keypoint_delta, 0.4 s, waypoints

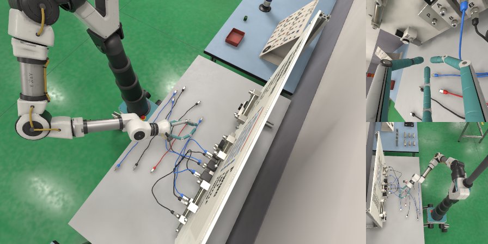R 70 895 360, 87 42 24, -40 91 -14, 18, tips 0 -16 200, 13 8 199, -13 8 200. Base. Camera 1038, 2 92 39, 100 -2 0

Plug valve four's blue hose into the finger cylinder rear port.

R554568521430558577424547555t500500500i500500500m499500500 B500500500
